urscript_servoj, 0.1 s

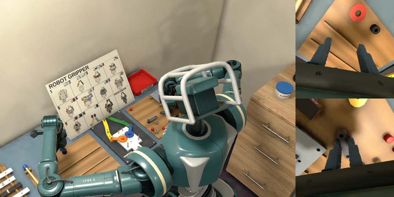R joints 81 60 -99 111 -100 77 -6, 411 -266 24, 0 0 -100, -86 51 0, 15. L joints 84 60 -85 94 -93 90 -115, 479 337 108, 0 0 -100, 51 -86 0, 52. Torso joints 380. Base. Camera -429 694 1386, 51 -49 -71, -67 -74 3
servoj([1.4180, 1.0419, -1.7206, 1.9428, -1.7466, 1.3418, -0.1111]) # right
rq_move(220) # right
servoj([1.4579, 1.0514, -1.4777, 1.6477, -1.6251, 1.5744, -2.0143]) # left
rq_move(134) # left
set_torso([0.380])
set_base([0.000, 0.000, 0.0000])

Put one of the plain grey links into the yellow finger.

servoj([1.4855, 1.0236, -1.7008, 1.9640, -1.6893, 1.4046, -0.0846]) # right
rq_move(236) # right
servoj([1.4586, 1.0512, -1.4774, 1.6464, -1.6244, 1.5752, -2.0152]) # left
set_base([0.000, 0.000, 0.0001])
